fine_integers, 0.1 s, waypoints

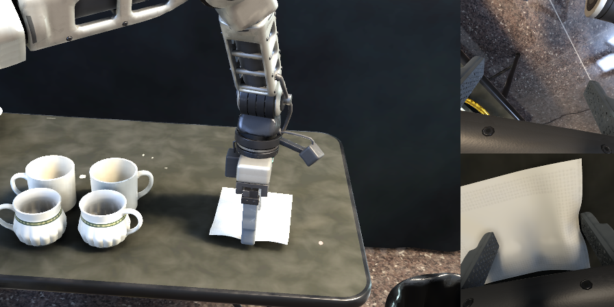R 59 -657 18, -5 6 -100, -64 76 8, 91. L 277 -37 127, 0 0 -100, 0 100 0, 110. Camera -499 -69 616, 62 -59 -51, -67 -74 4
5915,-65674,1768,10630,-29220,-1185,9106,27689,-3689,12673,-15,31414,-8,11000

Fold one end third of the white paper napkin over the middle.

6187,-65881,1974,10507,-28856,-2572,8681,27693,-3712,12668,-14,31415,1,11000
